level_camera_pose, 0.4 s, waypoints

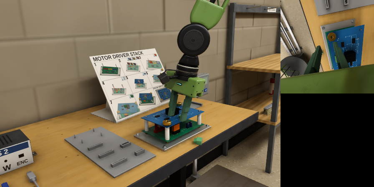R 101 266 674, -20 98 3, -68 -16 72, 35. Base. Camera 1157, -1 26 97, 100 5 0
R525566418480598503432484572035 B500500500

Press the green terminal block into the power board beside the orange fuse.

R530569418467594506410467527038
